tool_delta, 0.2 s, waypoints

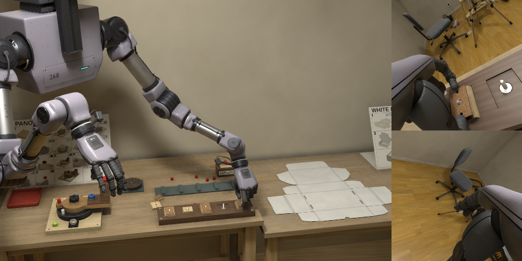R -254 637 1182, 0 100 0, 76 0 -65, 96, tips 15 -12 123, 26 105 124, 5 106 125, -16 106 122, -40 102 103. L 158 1004 1667, 0 100 0, -31 0 95, 26, tips 15 -18 109, 23 -74 110, 5 -45 64, -12 -42 57, -28 -39 52. Base. Camera 1879, -1 38 92, 100 2 0

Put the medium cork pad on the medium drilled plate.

R500500500 L500500504500500500485t501494499i500505499m500500500r500501501l500501501 B500500500
